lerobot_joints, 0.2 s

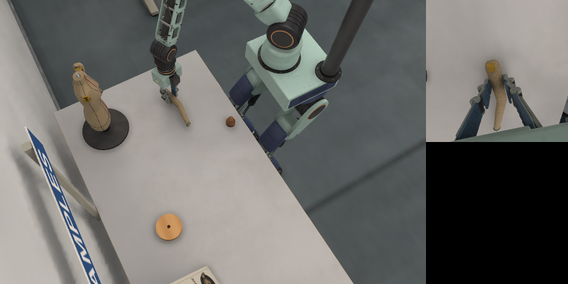R joints 50 46 30 123 -56 26 -83, 390 -160 46, 1 0 -100, -95 -31 0, 29. Torso joints 349. Base. Camera 644 615 1344, -21 -36 -91, -88 48 1
{"j1.pos": 50.1, "j2.pos": 46.0, "j3.pos": 29.9, "j4.pos": 122.8, "j5.pos": -56.2, "j6.pos": 25.6, "j7.pos": -83.3, "grip.pos": 21, "t1.pos": 349.1, "forward.pos": 0.0, "left.pos": 0.0, "turn_left.pos": 0.0}

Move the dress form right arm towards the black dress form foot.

{"j1.pos": 48.2, "j2.pos": 45.3, "j3.pos": 27.8, "j4.pos": 122.9, "j5.pos": -53.8, "j6.pos": 24.3, "j7.pos": -76.0, "grip.pos": 14, "t1.pos": 349.1, "forward.pos": -0.1, "left.pos": -0.1, "turn_left.pos": 0.0}
